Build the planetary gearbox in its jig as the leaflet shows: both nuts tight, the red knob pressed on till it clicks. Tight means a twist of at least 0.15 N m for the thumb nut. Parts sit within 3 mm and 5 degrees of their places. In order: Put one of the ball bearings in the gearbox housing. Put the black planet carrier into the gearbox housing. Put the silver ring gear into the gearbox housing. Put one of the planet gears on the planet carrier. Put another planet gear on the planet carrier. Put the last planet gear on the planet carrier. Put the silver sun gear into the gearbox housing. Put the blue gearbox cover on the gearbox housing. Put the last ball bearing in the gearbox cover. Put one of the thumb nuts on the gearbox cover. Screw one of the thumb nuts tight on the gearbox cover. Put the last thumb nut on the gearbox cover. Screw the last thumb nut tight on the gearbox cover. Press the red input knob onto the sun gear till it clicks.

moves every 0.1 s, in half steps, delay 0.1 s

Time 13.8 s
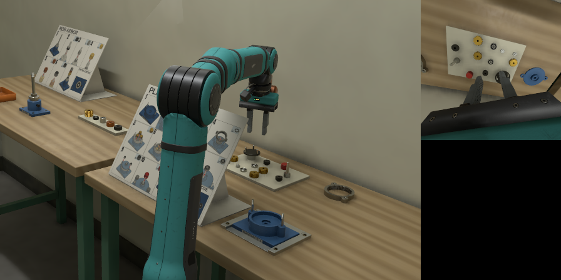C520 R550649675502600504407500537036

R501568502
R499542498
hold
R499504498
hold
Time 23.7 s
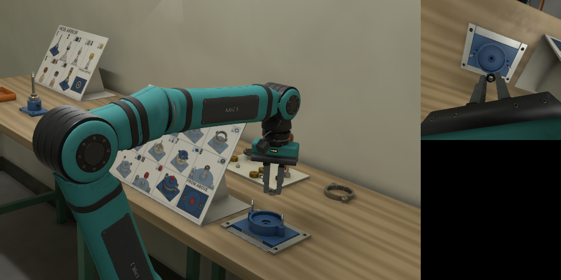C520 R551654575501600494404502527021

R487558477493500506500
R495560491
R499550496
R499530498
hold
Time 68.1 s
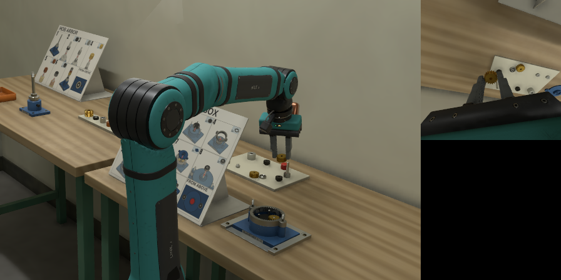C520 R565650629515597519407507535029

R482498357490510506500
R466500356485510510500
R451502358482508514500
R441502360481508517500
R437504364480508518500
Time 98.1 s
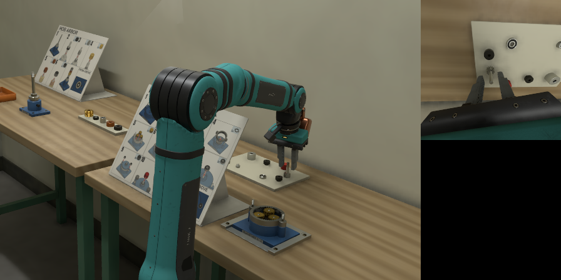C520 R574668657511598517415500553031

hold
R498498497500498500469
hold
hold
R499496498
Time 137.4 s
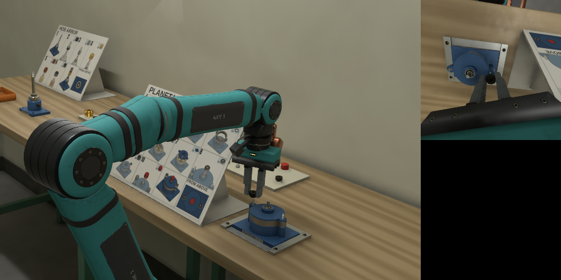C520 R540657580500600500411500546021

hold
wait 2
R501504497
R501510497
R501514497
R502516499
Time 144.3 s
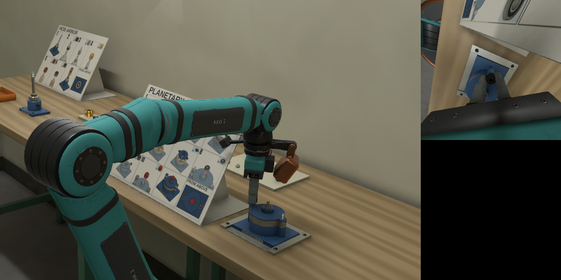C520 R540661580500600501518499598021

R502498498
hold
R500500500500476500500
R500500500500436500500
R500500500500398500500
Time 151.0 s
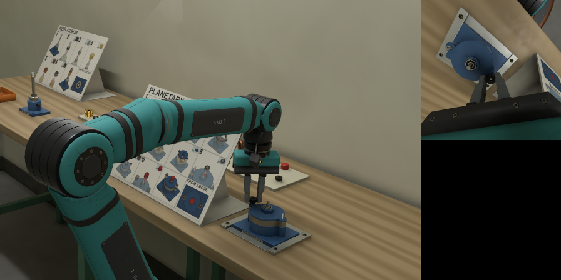C520 R540661580500600500400500498021

R502498498500628500500
R502498498500634500500
R502498499500634500500
R502498499500634500500
R501498499500634500500
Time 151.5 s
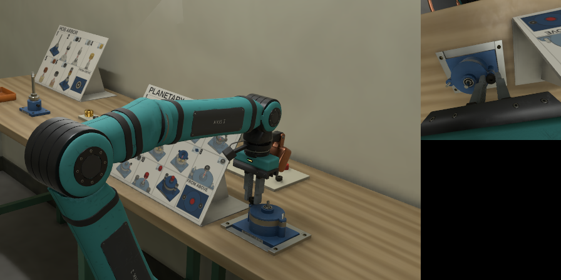C520 R540661580500600500436500577021

R502498497500634500500
R503498497500628500500
R503498497500594500500
hold
hold
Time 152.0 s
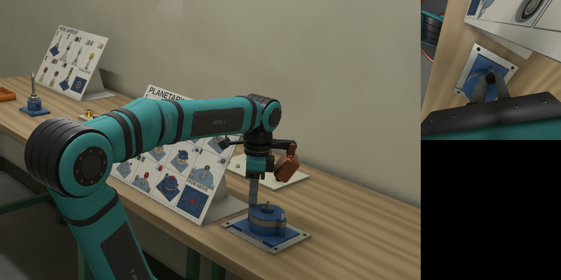C520 R540661580500600500514500599021

hold
hold
hold
R504498497500500500510
R504498497500500500506
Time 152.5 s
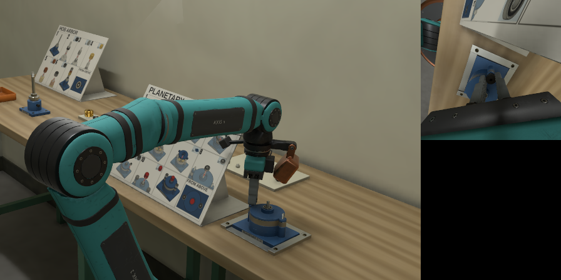C520 R540661580500600500519500598024

R502498498
hold
R500500498500476498500
R500500498500436498500
R500500498500398500500
R500498500500376500500
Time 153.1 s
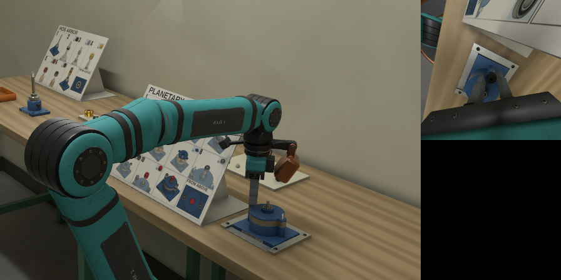C520 R540661580500600500507500600027

R502498500500368500500
R502498499500366500500
R501498498500366500500
R501498498500366500500
R500500500500366500500
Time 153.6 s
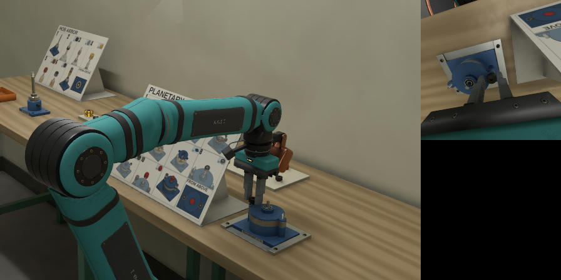C520 R540661580500600500427500568027

R502500499500366500500
R499500498501388502500
R500498498500428502500
R500498498
R502498498500490500500
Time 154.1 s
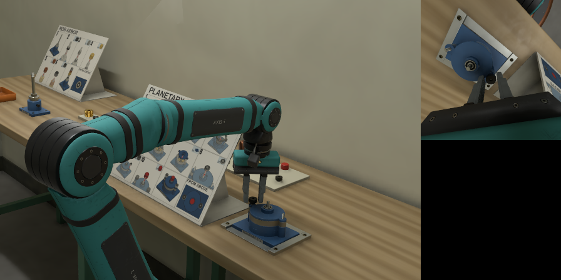C520 R540661580500600500400500491027

hold
hold
R500498500500500500486
hold
hold
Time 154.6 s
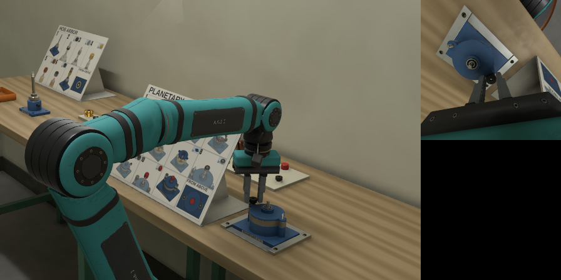C520 R540661580500600500401500487021

hold
R500500498500508500500
R500500498500542500500
R500500498500582500500
R500500498500614500500
R500500500500628500500
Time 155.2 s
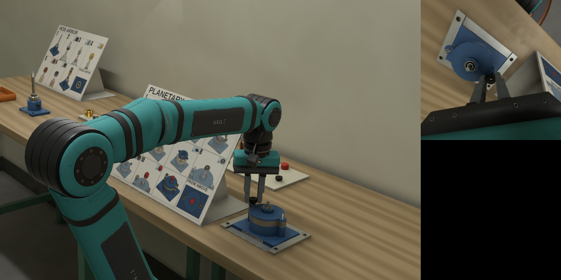C520 R540661580500600500400500505021

R502500500500634500500
R502500499500634500500
R502500499500634500500
R501500499500634500500
R504500498500634500500
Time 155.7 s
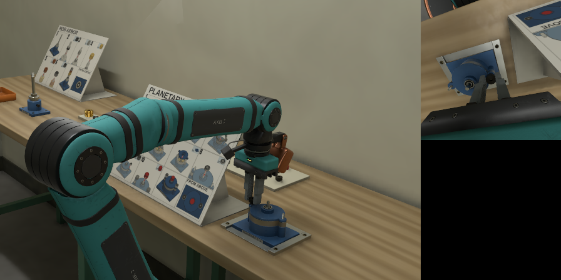C520 R540661580500600500443500582021

R503500497500628500500
R503500497500594500500
hold
hold
hold
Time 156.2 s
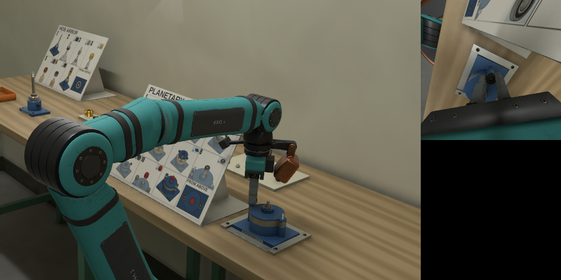C520 R540661580499600500516500599021

hold
hold
R504500497500500498510
R504500497500500498506
hold
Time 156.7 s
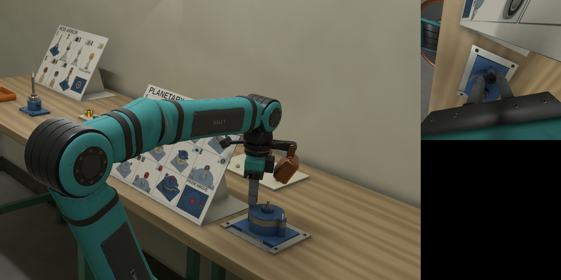C520 R540662580500600500519500598028

hold
R500498498500476500500
R500498498500436500500
R500498498500398500500
R502498498500376500500
R502498498500370500500
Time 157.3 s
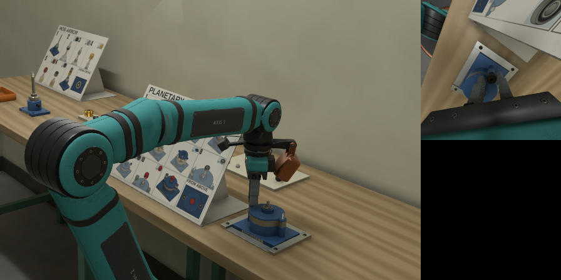C520 R540662580500600500492500600027

R501498498500368500500
R500498500500366500500
R500498500500366500500
R501500499500364500500
R502500499500366500500
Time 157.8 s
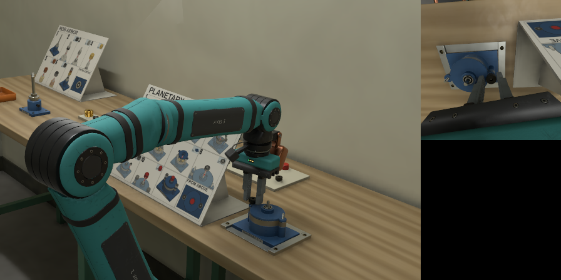C520 R540661580500600500416500554027

R501500497501388502500
R500498498500428502500
hold
hold
hold
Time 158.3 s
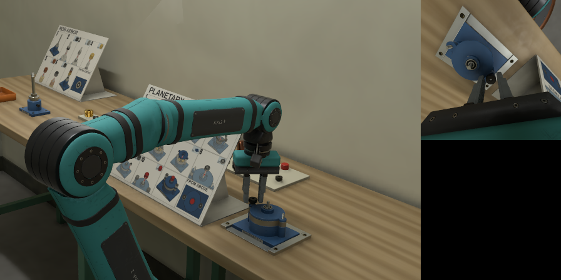C520 R540661580500600500401500488027

hold
R502498500500500500486
hold
hold
hold
R500500498500508500500
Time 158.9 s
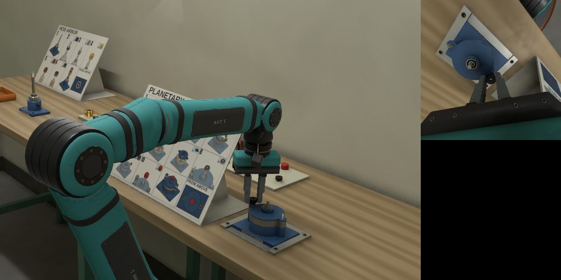C520 R540661580500600500401500487021

R500500498500542500500
R500500498500582500500
R502500498500614500500
R502500500500628500500
R502500500500634498500
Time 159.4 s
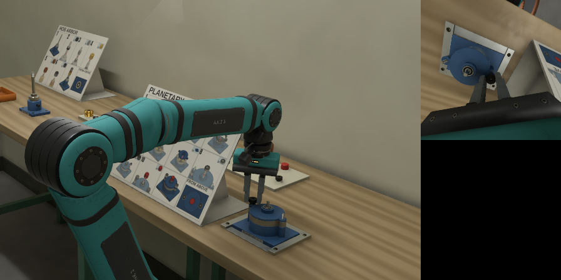C520 R540661580499600500405499530021

R502500499499634498500
R502500499500634500500
R501500499500634500500
R504500498500634500500
R503500497498628499500
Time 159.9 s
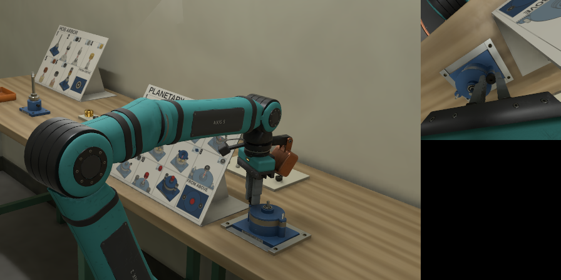C520 R540661580500600500468499595021

R503500497498594500500
hold
hold
hold
hold
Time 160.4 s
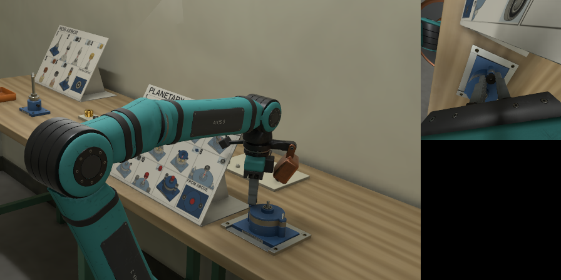C520 R540662580500600501518500598021

hold
R504500497500500500510
R504500497500500500506
hold
hold
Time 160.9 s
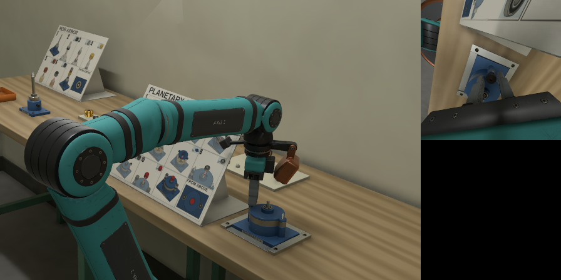C520 R540662580500600501519499598027

R500498498500476498500
R500498498500436498500
R500498498500398500500
R502498498500376500500
R502498500500370500500
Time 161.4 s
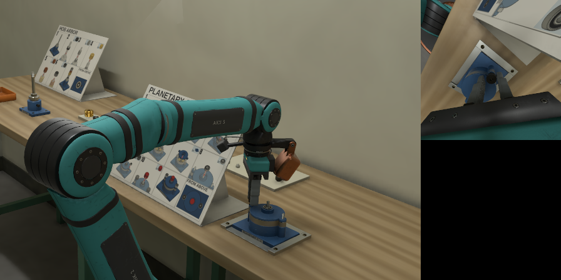C520 R540662580500600500483500599027

R501498498500368500500
R501498498500366500500
R501500498500366500500
R501500499500366500500
R500500500500366500500
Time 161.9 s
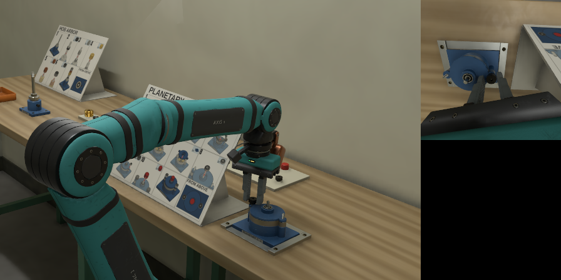C520 R540662580500600500411500545027

R500498500500388500500
R500498498500428500500
hold
hold
hold
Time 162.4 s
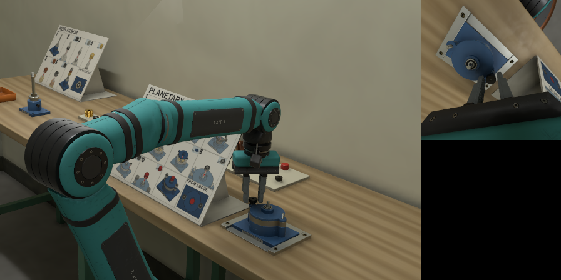C520 R540662580500600500401500488027

hold
R502498500500500500486
hold
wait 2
R502498500500506500500
R502498500500542500504
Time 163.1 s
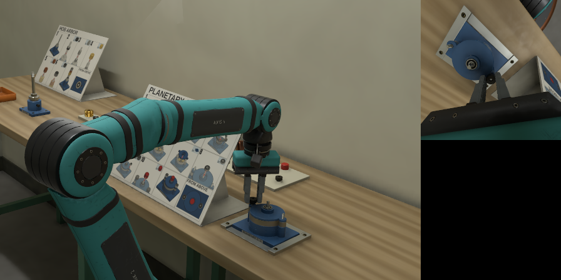C520 R540662580500600500401500487021

R502498500500582500500
R502498500502614500500
R502498500502630500500
R502498500502634500500
R502498499500636500500
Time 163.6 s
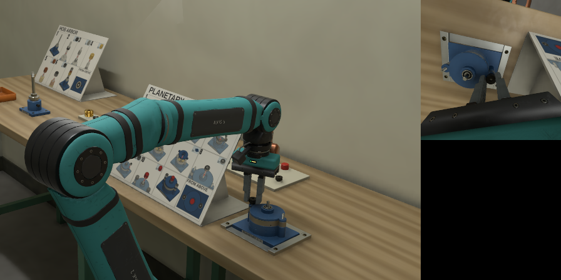C520 R540662580500600500412500547021

R502498499500636500500
R504498499500636500500
R504498498500636500500
R503498497500628500500
R505498497500594500500
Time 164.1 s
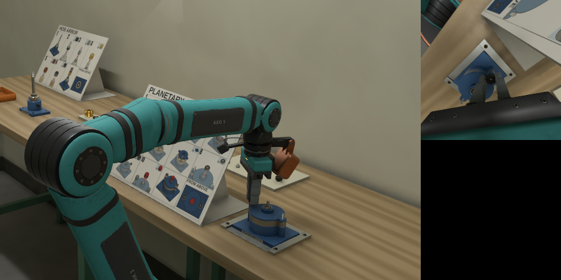C520 R540662580499600500486500599021

R504498498500554498500
hold
hold
hold
hold
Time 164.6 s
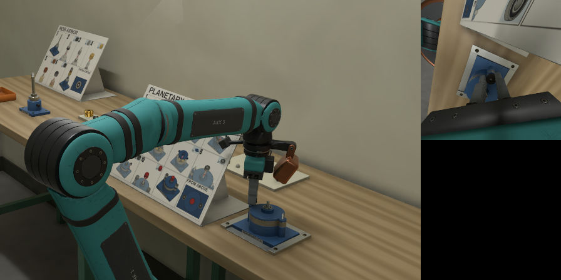C520 R540662580500600500518500598021

R504498497500500500510
R504498497500500500506
hold
R502500498
R502500498500478498500
R502500498500438498500
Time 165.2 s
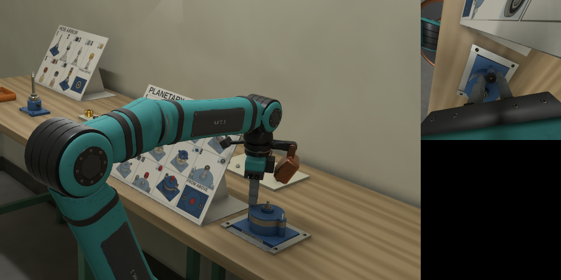C520 R540662580500600500518500598027

R500498498500400500500
R500498498500378500500
R500498500500368500500
R501498498500366500500
R501498498500366500500
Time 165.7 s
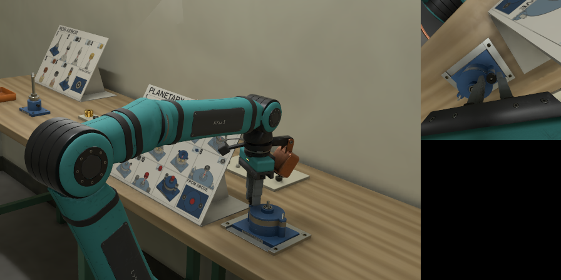C520 R540662580500600500457500590027

R501500498500366500500
R501500499500366500500
R502500499500366500500
R500498500500388500500
R500498500500428502500
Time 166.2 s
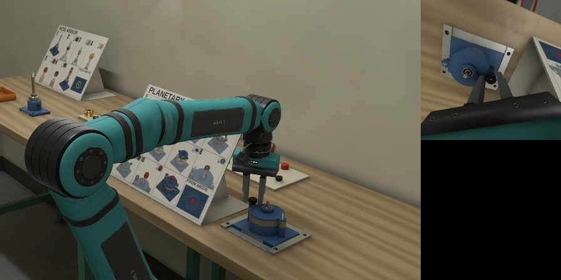C520 R540662580500600500402500519027

hold
hold
R500498498500498500500
hold
R500498498500500500486
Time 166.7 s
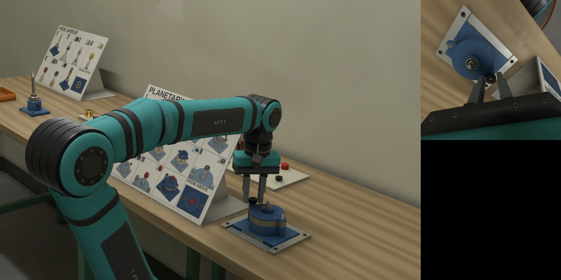C520 R540662580500600500401500487027

hold
hold
hold
R502500498500506500500
R502500498500542500500
R502500498500582500500
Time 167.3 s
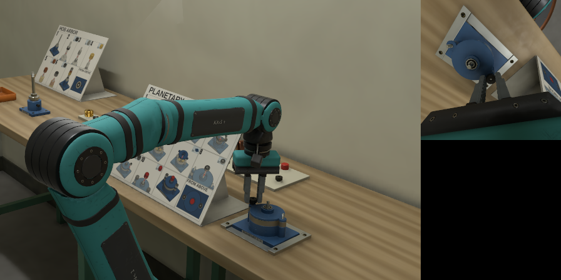C520 R540662580500600500401500489021

R502500498500616500500
R502500498500630500500
R502500500500634500500
R502500499500634500500
R502500499500636500500
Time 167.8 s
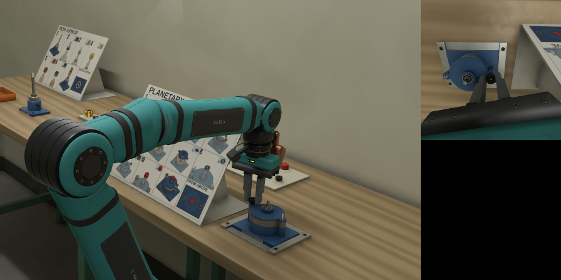C520 R540662580500600500422500563021

R503500497500636500500
R504500498500636500500
R503500497500628500500
R503500497500594500500
hold
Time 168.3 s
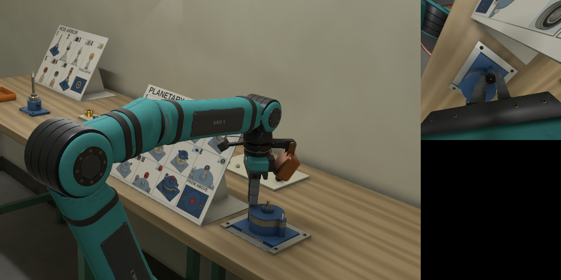C520 R540662580499600500503500600021

hold
hold
hold
hold
R504500497500502498510
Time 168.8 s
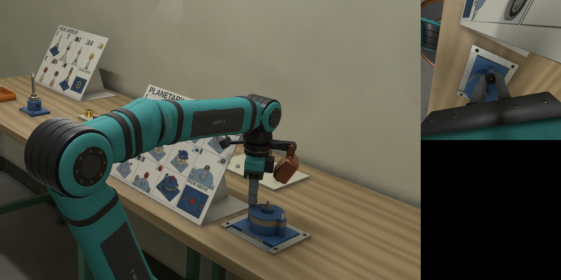C520 R540662580500600501518500598021

R504500497500502498506
hold
R502498498500500500500
R500498498500476500500
R500498498500436500500
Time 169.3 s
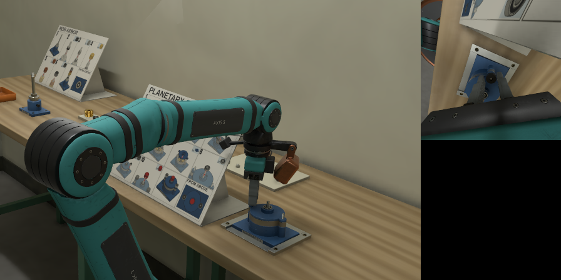C520 R540662580500600500518500598027

R500498500500400500500
R502498500500378500500
R502500500500368500500
R501500498500366500500
R501500498500366500500
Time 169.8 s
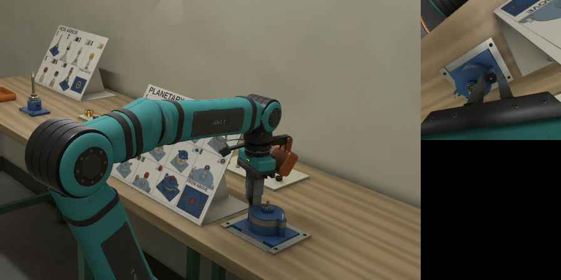C520 R540662580500600500449500586027

R500498497500366500500
R501498499500366500500
R502498499500366500500
R502498499500388500500
R500498498500428500500
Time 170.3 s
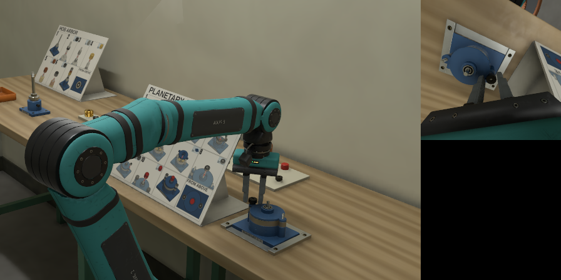C520 R540662580500600500400500510027

R500498498
hold
hold
hold
R500500500500500502486
hold
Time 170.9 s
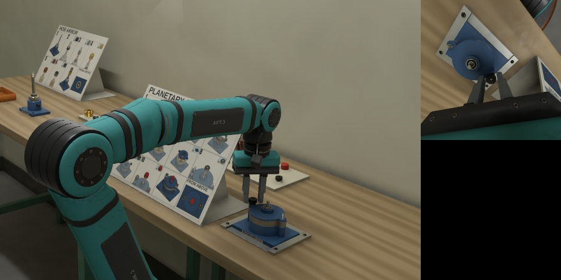C520 R540662580500600500401500487027

hold
hold
R502500498500506500500
R502500498500542500500
R502500498500582500500
